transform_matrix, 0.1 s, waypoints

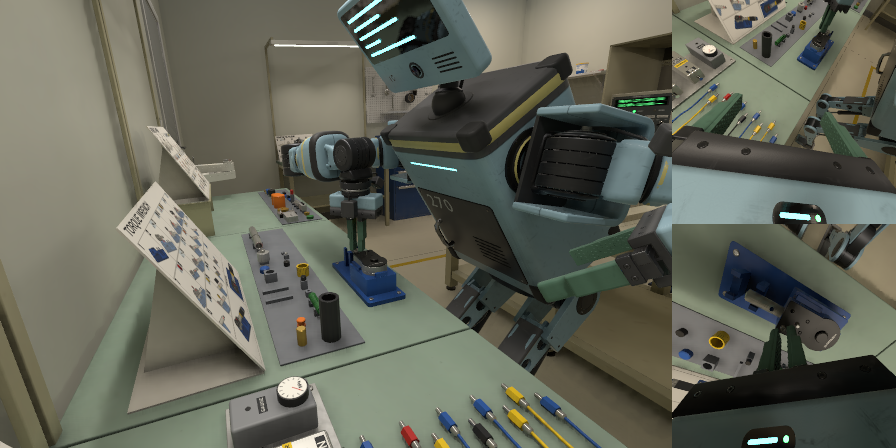R 347 -41 93, 0 -1 -100, -67 75 -1, 10. L 274 405 195, 34 -75 -58, -91 -41 0, 110. Base. Camera 631 651 368, -31 -91 -28, -94 34 -6
right matrix: -0.746 -0.665 0.003 0.347 -0.665 0.746 -0.009 -0.041 0.004 -0.009 -1.000 0.093; gripper: 0.010
left matrix: 0.231 -0.913 0.337 0.274 -0.527 -0.408 -0.746 0.405 0.818 -0.005 -0.575 0.195; gripper: 0.110
base: 0.000 0.000 0.000

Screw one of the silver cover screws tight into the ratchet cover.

right matrix: -0.747 -0.665 0.002 0.347 -0.665 0.747 -0.009 -0.041 0.004 -0.009 -1.000 0.089
left matrix: 0.238 -0.913 0.333 0.275 -0.523 -0.409 -0.748 0.405 0.819 0.004 -0.574 0.196
